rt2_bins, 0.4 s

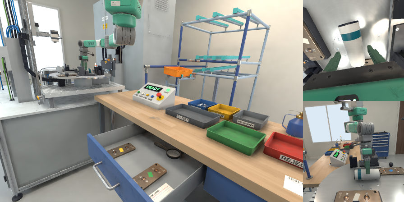R 460 542 409, 11 12 -99, -68 -72 -16, 82. Camera -968 -269 528, 96 8 -28, 10 -99 5

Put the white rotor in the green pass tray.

0 129 130 104 128 128 128 66
